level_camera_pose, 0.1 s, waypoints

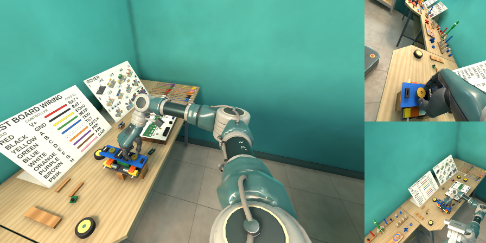R -201 506 444, 0 100 0, -71 0 -70, 7, tips 16 33 123, 15 66 125, 7 45 62, -11 43 56, -22 42 51. Base. Head -53 37. Camera 1382, 0 60 80, 100 0 0
R450626361500600500429500430007t500500500i500500500m500500500r500500500l500500500 B500500500 E500500

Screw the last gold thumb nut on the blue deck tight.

R450627360500600500438500422009t501498500i501499500l501499501 E501500
